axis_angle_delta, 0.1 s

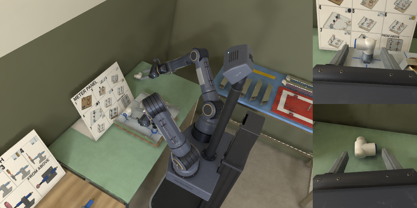R 655 -388 35, 79 27 -55, 31 -95 0, 78. L 458 63 130, 97 1 -24, 2 -100 0, 75. Base. Camera -79 997 1296, 28 -65 -70, -87 -48 10

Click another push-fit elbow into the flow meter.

right position: 2.0 0.7 -1.4; rotation: -0.59 -0.37 -0.72 0.1
left position: -1.9 0.9 0.5; rotation: -0.29 0.13 0.95 10.8
base: 0.0 0.0 0.0
